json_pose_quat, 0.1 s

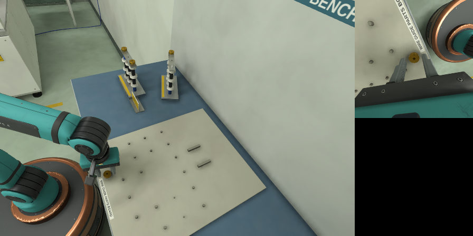R 351 -306 42, 0 1 -100, -90 44 0, 39. Base. Camera 304 -654 701, 48 45 -75, 76 -64 10
{"arm": {"position": [0.351, -0.306, 0.042], "rotation": [0.001, -0.527, 0.850, 0.003], "gripper": 0.039}, "base": [0.000, 0.000, 0.000]}

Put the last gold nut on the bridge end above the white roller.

{"arm": {"position": [0.351, -0.306, 0.025]}}
